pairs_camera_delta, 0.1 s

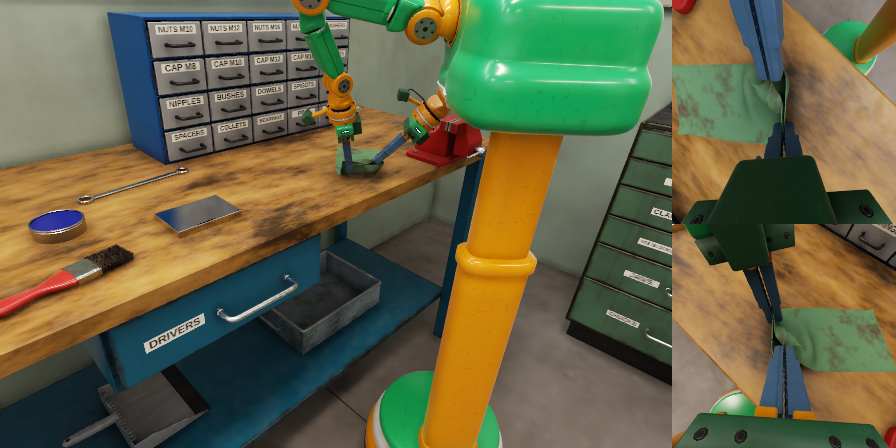R 111 -169 1082, -69 57 46, 13 -53 84, 2. L 34 -148 1082, 13 71 69, 9 68 -73, 3. Camera 1293, 4 -88 -48

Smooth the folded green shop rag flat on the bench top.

R: position x=-2 y=+0 z=+0 rotation rx=-0.1 ry=+0.0 rz=+0.0 grip=-2 | L: position x=-4 y=-2 z=-2 rotation rx=-4.4 ry=+2.2 rz=+0.9 grip=-3
